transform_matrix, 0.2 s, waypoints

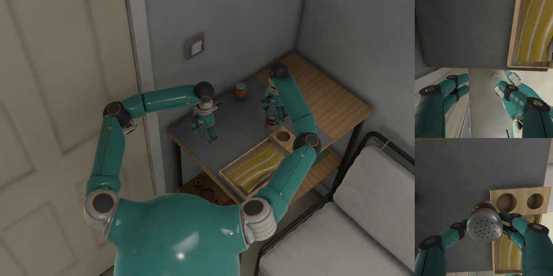R 630 -308 119, 0 0 -100, -74 -68 0, 47, tips 0 -32 145, 12 33 146, -12 31 146. L 477 -48 159, 0 0 -100, -74 -68 0, 49, tips 0 34 146, 12 -33 146, -12 -33 146. Base. Camera -665 -126 1604, 62 4 -79, 6 -100 1
right matrix: 0.677 -0.736 0.002 0.630 -0.736 -0.677 -0.002 -0.308 0.002 0.000 -1.000 0.119; gripper: 0.047; thumb: 0.000 -0.032 0.145; index: 0.012 0.033 0.146; middle: -0.012 0.031 0.146
left matrix: 0.676 -0.737 -0.004 0.477 -0.737 -0.676 0.003 -0.048 -0.005 0.001 -1.000 0.159; gripper: 0.049; thumb: 0.000 0.034 0.146; index: 0.012 -0.033 0.146; middle: -0.012 -0.033 0.146
base: 0.000 0.000 0.000

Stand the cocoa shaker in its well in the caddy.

right matrix: 0.677 -0.736 0.000 0.619 -0.736 -0.677 -0.001 -0.324 0.001 0.000 -1.000 0.122; gripper: 0.032; thumb: 0.000 -0.021 0.142; index: 0.012 0.023 0.145; middle: -0.012 0.022 0.145
left matrix: 0.676 -0.737 -0.003 0.477 -0.737 -0.676 0.004 -0.048 -0.005 0.000 -1.000 0.159; gripper: 0.050; index: 0.012 -0.033 0.147
